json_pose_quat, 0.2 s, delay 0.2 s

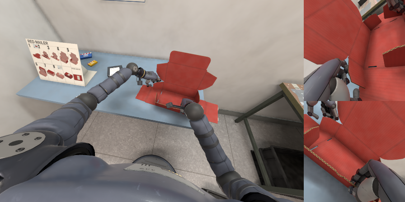R 471 -86 855, 5 1 -100, 100 -3 5, 0, tips 15 36 124, 20 49 124, 4 49 124, -11 47 119, -28 49 109. L 648 134 847, 15 -12 -98, -48 86 -17, 19, tips 17 -23 107, 17 -70 107, 6 -44 74, -10 -40 66, -22 -39 60. Base. Camera 119 18 1407, 56 14 -82, 24 -97 0
{"right": {"position": [0.471, -0.086, 0.855], "rotation": [0.015, 0.719, 0.695, 0.020], "gripper": 0.000, "thumb": [0.015, 0.036, 0.124], "index": [0.020, 0.049, 0.124], "middle": [0.004, 0.049, 0.124], "ring": [-0.011, 0.047, 0.119], "little": [-0.028, 0.049, 0.109]}, "left": {"position": [0.648, 0.134, 0.847], "rotation": [0.057, -0.252, 0.963, -0.075], "gripper": 0.019, "thumb": [0.017, -0.023, 0.107], "index": [0.017, -0.070, 0.107], "middle": [0.006, -0.044, 0.074], "ring": [-0.010, -0.040, 0.066], "little": [-0.022, -0.039, 0.060]}, "base": [0.000, 0.000, 0.000]}

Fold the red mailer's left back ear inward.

{"right": {"position": [0.470, -0.087, 0.849], "rotation": [0.013, 0.719, 0.695, 0.015], "thumb": [0.020, 0.068, 0.108], "index": [0.019, 0.031, 0.114], "middle": [0.004, 0.045, 0.122], "ring": [-0.011, 0.045, 0.117]}, "left": {"position": [0.640, 0.119, 0.855], "rotation": [0.056, -0.252, 0.963, -0.075], "index": [0.017, -0.071, 0.108], "middle": [0.006, -0.044, 0.075], "ring": [-0.010, -0.040, 0.067], "little": [-0.021, -0.039, 0.059]}}
